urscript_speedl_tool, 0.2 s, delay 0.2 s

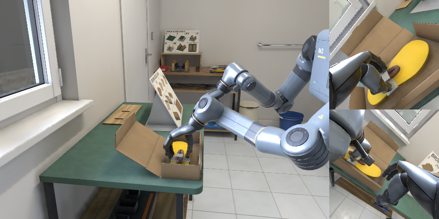R 181 360 1039, 1 100 0, -99 1 13, 60, tips 16 8 124, 27 85 125, 6 85 125, -16 85 121. L 55 455 907, -3 100 -7, 97 1 -25, 44, tips 17 -17 124, 26 -76 125, 6 -77 125, -15 -77 121. Base. Camera 489, 0 29 96, 100 1 0

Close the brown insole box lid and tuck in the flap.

speedl(in_tool([0.000, 0.000, 0.000, 0.00, 0.00, 0.00]), a=5) # right
rq_move(95) # right
set_thumb([0.000, 0.000, 0.000]) # right
set_index([0.000, 0.000, 0.000]) # right
set_middle([0.000, 0.000, 0.000]) # right
set_ring([0.000, 0.000, 0.000]) # right
speedl(in_tool([-0.028, -0.008, -0.142, -0.06, 0.03, 0.00]), a=5) # left
rq_move(97) # left
set_thumb([-0.001, 0.031, 0.000]) # left
set_index([0.005, -0.026, 0.000]) # left
set_middle([0.000, -0.030, 0.000]) # left
set_ring([-0.005, -0.025, 0.000]) # left
set_base([0.000, 0.000, 0.00])
